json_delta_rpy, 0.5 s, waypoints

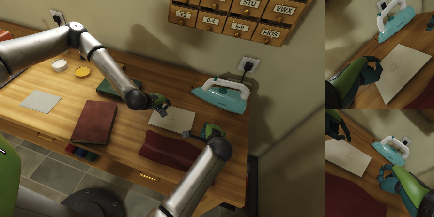R 719 35 54, 1 13 -99, 64 76 10, 0, tips 33 78 94, 28 110 121, 5 40 64, -10 38 59, -22 38 55. L 589 228 41, 11 0 -99, -78 -61 -9, 0, tips 33 -78 94, 29 -110 122, 6 -40 64, -10 -38 58, -22 -38 54. Camera 416 -225 696, 23 57 -79, 95 -31 6

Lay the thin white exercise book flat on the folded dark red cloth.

{"right": {"position": {"x": 0.3, "y": 34.8, "z": -28.9}, "rotation": {"roll": 2.0, "pitch": -0.7, "yaw": 0.4}, "thumb": {"thumb_x": 0.0, "thumb_y": -0.1, "thumb_z": 0.0}, "index": {"index_x": 0.1, "index_y": 0.0, "index_z": 0.0}, "middle": {"middle_x": 0.0, "middle_y": -0.7, "middle_z": 0.8}, "ring": {"ring_x": 0.0, "ring_y": 0.1, "ring_z": 0.0}, "little": {"little_x": 0.3, "little_y": 0.0, "little_z": 0.4}}, "left": {"position": {"x": -80.6, "y": 14.3, "z": -5.7}, "rotation": {"roll": -4.0, "pitch": 3.2, "yaw": 12.4}, "thumb": {"thumb_x": -0.1, "thumb_y": -0.1, "thumb_z": 0.6}, "index": {"index_x": 0.0, "index_y": 0.1, "index_z": 0.0}, "middle": {"middle_x": 0.0, "middle_y": -0.2, "middle_z": 0.3}, "ring": {"ring_x": -0.1, "ring_y": -0.5, "ring_z": -0.1}, "little": {"little_x": 0.5, "little_y": -0.2, "little_z": 0.5}}}
